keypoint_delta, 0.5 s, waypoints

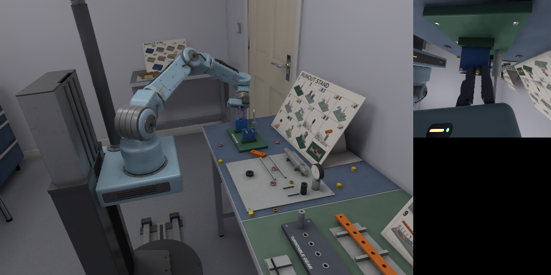R 137 537 1209, -5 71 -70, 95 26 19, 13. Base. Camera 611, -4 46 89, 100 8 0

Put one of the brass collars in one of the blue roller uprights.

R500501496506501501494498498 B500500500
